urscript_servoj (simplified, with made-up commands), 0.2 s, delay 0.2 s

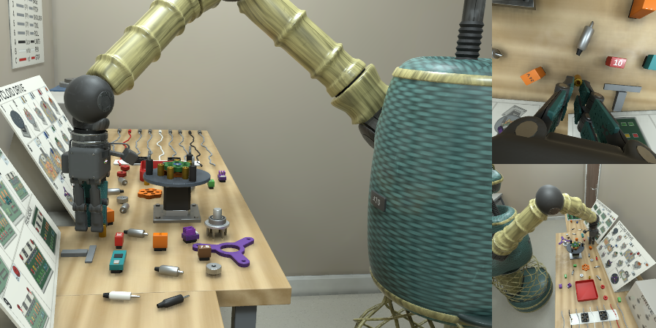R joints 133 15 35 99 -44 -54 60, 756 -60 31, 0 0 -100, 23 97 0, 13. Torso joints 450. Camera 668 894 375, -21 -95 -23, -98 20 5
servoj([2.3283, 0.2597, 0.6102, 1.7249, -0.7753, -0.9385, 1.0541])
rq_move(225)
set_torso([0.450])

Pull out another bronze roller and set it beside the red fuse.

servoj([2.3297, 0.2588, 0.6090, 1.7266, -0.7755, -0.9366, 1.0549])
rq_move(202)
